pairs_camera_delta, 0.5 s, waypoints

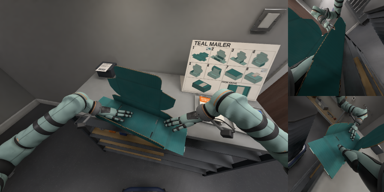R 183 150 433, 13 73 67, -96 -9 28, 25, tips 47 87 62, 22 121 81, 4 128 86. L -146 129 506, 14 66 74, -97 23 -2, 25, tips 46 -88 62, 22 -121 81, 4 -129 85. Base. Head 0 31. Camera 1269, 0 -70 -71

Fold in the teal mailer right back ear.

R: position x=-1 y=+0 z=+2 rotation rx=+0.8 ry=+0.1 rz=-0.3 grip=+1 thumb thumb_x=+0 thumb_y=+0 thumb_z=+0 index index_x=+0 index_y=+1 index_z=+0 middle middle_x=+0 middle_y=+0 middle_z=+0 | L: position x=-1 y=+7 z=+5 rotation rx=-0.7 ry=-1.5 rz=+2.3 grip=-15 thumb thumb_x=+0 thumb_y=+0 thumb_z=+0 index index_x=+0 index_y=+1 index_z=+1 middle middle_x=+5 middle_y=+23 middle_z=+18 | base forward=+0 left=+0 turn_left=+0.0 | head pan=-0.1 tilt=+0.0
